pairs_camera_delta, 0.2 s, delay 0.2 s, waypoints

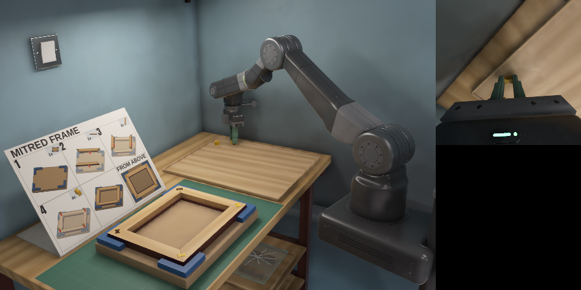R 65 -23 1733, 3 93 37, 34 34 -88, 17. Base. Camera 1470, -3 -93 -37

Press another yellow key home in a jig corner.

position x=-2 y=-17 z=-7 rotation rx=-0.3 ry=+0.1 rz=-0.3 grip=-17 | base forward=+1 left=-1 turn_left=+0.0
